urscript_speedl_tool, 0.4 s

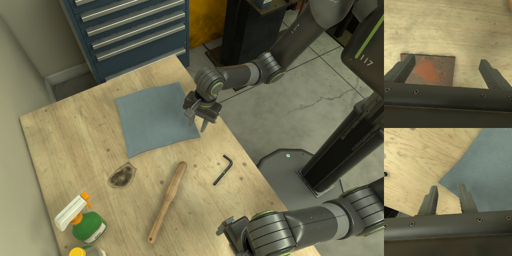R 22 833 503, -14 98 -11, -88 -7 47, 34. L 102 722 85, -16 99 -4, -48 -5 87, 110. Camera 892, 0 86 51, 100 0 0

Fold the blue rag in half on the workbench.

speedl(in_tool([0.012, -0.010, 0.015, 0.04, -0.06, -0.05]), a=5) # right
rq_move(176) # right
speedl(in_tool([0.001, -0.006, 0.000, 0.00, 0.00, 0.00]), a=5) # left
rq_move(0) # left
